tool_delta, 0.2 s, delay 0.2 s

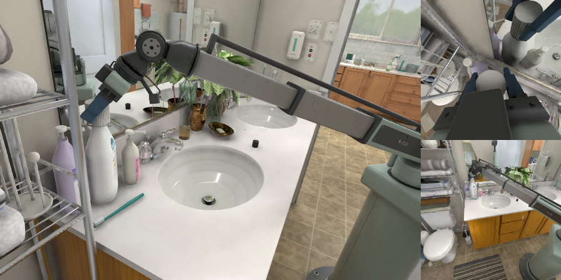R -267 235 593, -64 76 -11, -17 0 98, 56. Camera 480, 5 43 90, 99 -11 0

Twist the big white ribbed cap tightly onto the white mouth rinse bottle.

R493506505456499553490
